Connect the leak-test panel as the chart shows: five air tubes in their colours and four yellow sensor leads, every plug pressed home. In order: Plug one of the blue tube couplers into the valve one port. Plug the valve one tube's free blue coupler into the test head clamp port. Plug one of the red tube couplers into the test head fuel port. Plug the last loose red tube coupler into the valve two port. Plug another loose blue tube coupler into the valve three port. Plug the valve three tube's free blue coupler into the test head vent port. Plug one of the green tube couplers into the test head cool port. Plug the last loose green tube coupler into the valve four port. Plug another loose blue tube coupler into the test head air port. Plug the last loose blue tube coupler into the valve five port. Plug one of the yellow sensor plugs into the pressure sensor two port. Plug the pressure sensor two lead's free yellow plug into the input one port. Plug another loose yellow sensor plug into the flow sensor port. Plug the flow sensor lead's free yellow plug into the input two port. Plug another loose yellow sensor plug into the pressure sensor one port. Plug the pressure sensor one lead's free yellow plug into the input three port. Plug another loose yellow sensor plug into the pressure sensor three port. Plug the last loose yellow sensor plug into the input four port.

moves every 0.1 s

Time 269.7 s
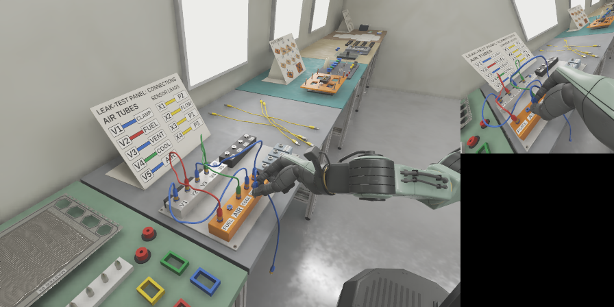C533 R515606370422563505512506599000t520546648i522571650m508553576r487551567e635596366

R488507504499514498500
R492504503499510499500
R496502502499506499500
hold
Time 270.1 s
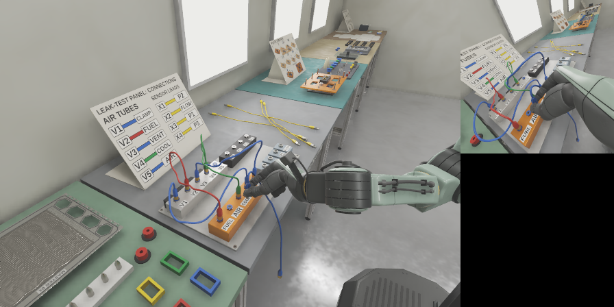C533 R511608372425564517528507596000t520546648i522571650m508553576r487551567e626592362

hold
R500500500500500500500
R500500500
hold
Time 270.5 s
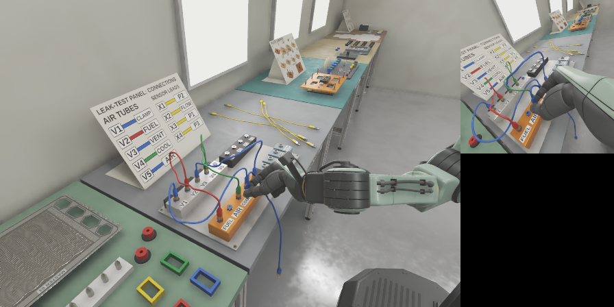C533 R511608372425564517528507596000t520546648i522571650m508553576r487551567e626592362

hold
hold
R501500500
R501500501
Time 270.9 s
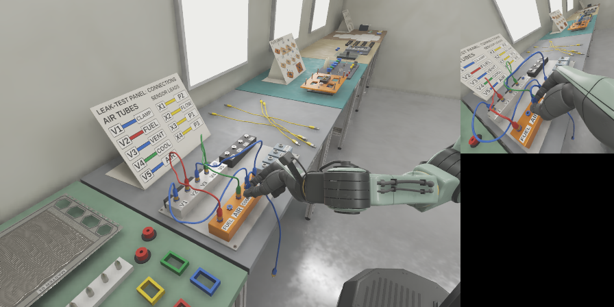C533 R511608372425564517528507596000t520546648i522571650m508553576r487551567e626592362

hold
hold
hold
hold
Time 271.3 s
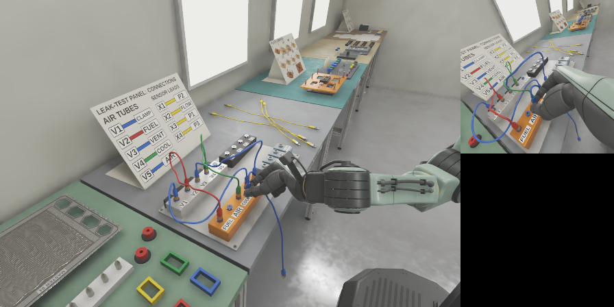C533 R511608372425564517528507596000t520546648i522571650m508553576r487551567e626592363

hold
hold
hold
hold
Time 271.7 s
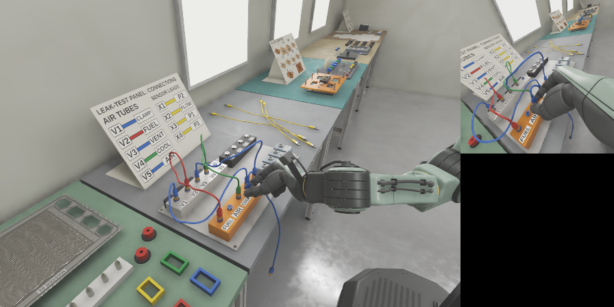C533 R511608372425564517528507596000t520546648i522571650m508553576r487551567e626592363

hold
hold
hold
hold
